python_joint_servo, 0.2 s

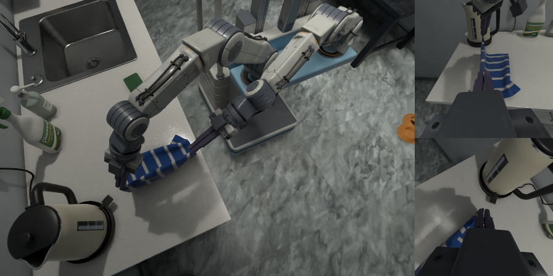R joints 66 38 57 -2 53 -23, 544 -783 1047, 20 -49 -85, -70 -68 23, 2. L joints -67 51 52 46 21 -50, 526 -555 1042, 10 -88 -46, -99 -12 2, 2. Torso joints 608. Camera 754 -575 1630, -38 11 -92, 39 92 -5
right.servo_j([1.147, 0.664, 1.000, -0.030, 0.917, -0.400])
right.gripper.move(0.002)
left.servo_j([-1.170, 0.894, 0.911, 0.798, 0.363, -0.875])
left.gripper.move(0.002)
torso.move(0.608)

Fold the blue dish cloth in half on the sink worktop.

right.servo_j([1.208, 0.594, 0.949, -0.035, 1.010, -0.462])
right.gripper.move(0.005)
left.servo_j([-1.192, 0.828, 0.891, 0.871, 0.466, -0.965])
